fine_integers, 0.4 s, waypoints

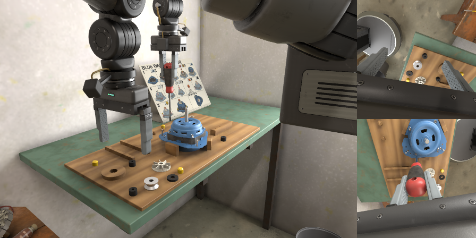R 553 -92 289, 0 1 -100, -100 -7 0, 31. L 420 271 205, 0 0 -100, 100 1 0, 110. Base. Camera 39 647 430, 51 -80 -32, -84 -54 -1
55306,-9150,28914,-22873,21385,134,3099,42033,27115,20479,22138,22270,-31,11000,0,0,0

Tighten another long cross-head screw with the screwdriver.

53425,-9282,29346,-30110,8796,182,38,42030,27101,20472,22138,22269,-28,11000,0,0,-1
